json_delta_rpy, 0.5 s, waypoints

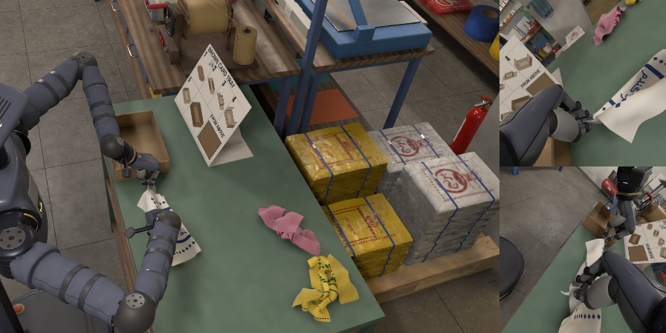R 429 -91 945, 0 3 -100, -1 100 3, 0, tips 15 34 125, 25 48 125, 6 49 126, -10 43 56, -22 42 51. L 468 123 946, 2 0 -100, -100 -3 -2, 0, tips 15 -36 124, 24 -47 125, 5 -40 121, -10 -43 56, -22 -42 51. Base. Camera 226 -1037 2270, 33 62 -72, 93 -36 11

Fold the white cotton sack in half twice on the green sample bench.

{"right": {"position": {"x": 0.0, "y": -0.5, "z": 56.2}, "rotation": {"roll": -0.1, "pitch": 0.0, "yaw": -0.1}, "thumb": {"thumb_x": 3.0, "thumb_y": 25.3, "thumb_z": -10.0}, "index": {"index_x": -4.6, "index_y": -10.6, "index_z": -4.8}, "middle": {"middle_x": -1.4, "middle_y": -12.9, "middle_z": -8.1}, "ring": {"ring_x": -0.1, "ring_y": 0.1, "ring_z": -0.5}, "little": {"little_x": 0.5, "little_y": -0.2, "little_z": 0.3}}, "left": {"position": {"x": 0.1, "y": 0.6, "z": 56.7}, "rotation": {"roll": 0.0, "pitch": 0.0, "yaw": -0.1}, "thumb": {"thumb_x": 2.7, "thumb_y": -23.5, "thumb_z": -9.7}, "index": {"index_x": -4.3, "index_y": 10.8, "index_z": -5.1}, "middle": {"middle_x": -0.5, "middle_y": 1.8, "middle_z": -1.5}, "ring": {"ring_x": 0.4, "ring_y": 1.4, "ring_z": 0.5}, "little": {"little_x": 0.7, "little_y": 0.7, "little_z": 0.2}}}
